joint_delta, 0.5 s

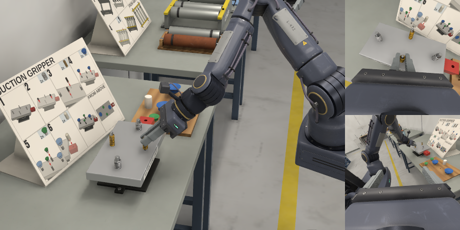R joints 18 17 4 102 48 89 68, 394 -135 321, -13 95 -27, 98 8 -20, 110. L joints -23 58 -86 118 130 40 78, 461 507 120, 59 45 -67, 61 -79 0, 14. Torso joints 524. Camera -351 1575 951, 49 -72 -49, -82 -57 1

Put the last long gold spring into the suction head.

R500501500500500500500500 L506511504502514509494510
